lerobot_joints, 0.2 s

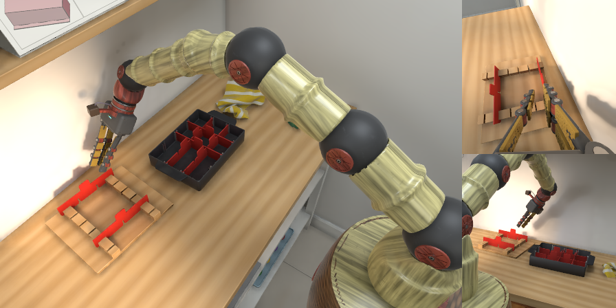R joints 0 62 -5 67 42 56 78, 845 159 124, 12 56 -82, 98 -21 0, 20. Torso joints 309. Camera 145 492 927, 39 -54 -74, -80 -60 1
{"j1.pos": -0.3, "j2.pos": 61.7, "j3.pos": -4.6, "j4.pos": 66.7, "j5.pos": 42.3, "j6.pos": 55.8, "j7.pos": 77.9, "grip.pos": 15, "t1.pos": 309.1}

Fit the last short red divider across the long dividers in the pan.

{"j1.pos": -2.3, "j2.pos": 68.0, "j3.pos": -6.8, "j4.pos": 57.0, "j5.pos": 39.8, "j6.pos": 62.8, "j7.pos": 77.6, "grip.pos": 15, "t1.pos": 309.1}
